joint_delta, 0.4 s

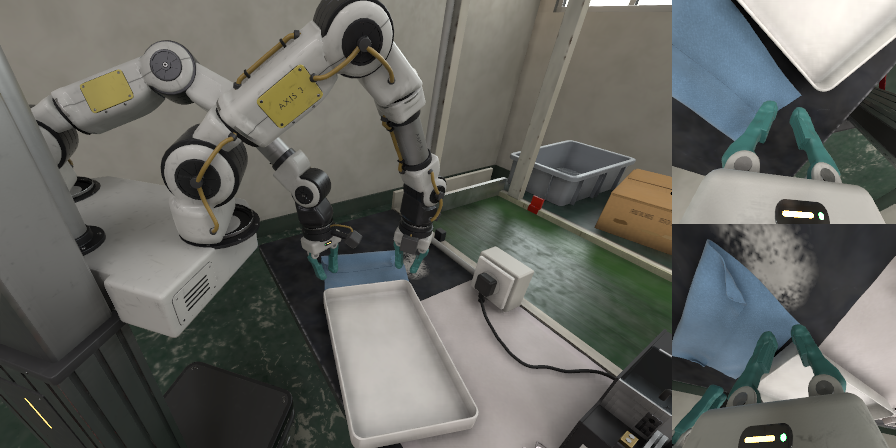R joints 68 44 15 110 -18 31 -34, 281 -481 50, -1 5 -100, -13 -99 -5, 17. L joints -52 62 30 80 -34 38 -31, 205 -316 51, -4 -17 -99, -85 53 -6, 16. Torso joints 634. Camera -322 -505 522, 81 26 -53, 31 -95 0

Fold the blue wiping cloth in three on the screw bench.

R516486496526494472486500 L499517518475511523478500
